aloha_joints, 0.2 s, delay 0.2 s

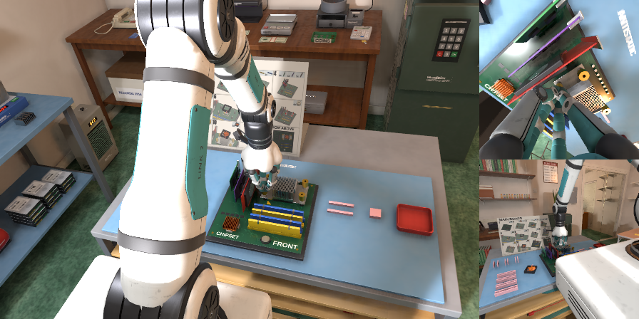R joints -1 33 111 0 35 92, 555 12 89, 2 0 -100, 0 -100 0, 2, tips 0 -9 148, 5 -2 150, 4 8 150, -5 7 149, -7 -2 150. Torso joints 752. Base. Camera -115 -197 792, 70 28 -65, 29 -95 -10
[-0.023, 0.572, 1.945, -0.001, 0.609, 1.599, 0.01, 0.000, -0.009, 0.148, 0.005, -0.002, 0.150, 0.004, 0.008, 0.150, -0.005, 0.007, 0.149, -0.007, -0.002, 0.150, 0.752, 0.000, 0.000, 0.000]

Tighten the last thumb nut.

[-0.025, 0.613, 1.946, -0.005, 0.583, 1.614, 0.22, 0.000, 0.017, 0.128, -0.034, 0.011, 0.118, -0.018, -0.025, 0.116, 0.017, -0.024, 0.117, 0.033, 0.011, 0.118, 0.750, 0.000, 0.000, 0.000]
